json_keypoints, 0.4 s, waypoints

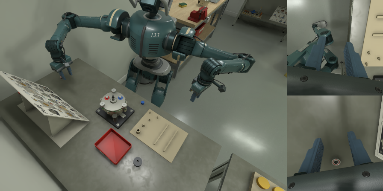R 403 -391 103, 1 0 -100, 100 -8 1, 42. L 262 375 181, -1 0 -100, 91 -41 -1, 32. Base. Camera 834 307 777, -59 -23 -77, -43 90 6
{"right": {"points": [402.2, -390.9, 222.9, 371.9, -388.3, 102.8, 433.8, -393.2, 103.1]}, "left": {"points": [262.8, 375.2, 301.0, 285.8, 364.0, 180.8, 238.1, 385.6, 181.1]}, "base": [0.0, 0.0, 0.000]}

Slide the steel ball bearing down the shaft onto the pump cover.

{"right": {"points": [368.3, -505.9, 183.5, 339.3, -497.3, 63.3, 398.7, -515.4, 63.8]}, "left": {"points": [263.0, 375.4, 301.1, 285.9, 364.3, 181.0, 238.2, 385.9, 181.3]}, "base": [-0.1, 0.0, 0.000]}
